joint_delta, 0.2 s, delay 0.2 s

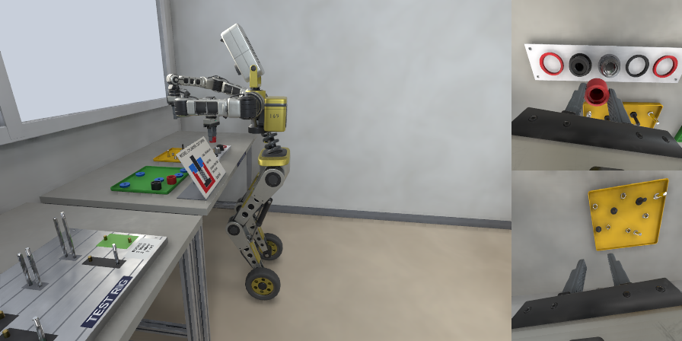R joints 106 20 -96 68 -76 96 -136, 530 -102 214, 0 0 -100, -9 100 0, 40. L joints 89 2 -91 104 -91 90 -90, 307 -72 95, 0 1 -100, 21 98 0, 38. Torso joints 377. Base. Camera -151 1414 449, 12 -93 -34, -99 -13 0

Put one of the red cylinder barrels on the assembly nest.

L491355493377491490462494
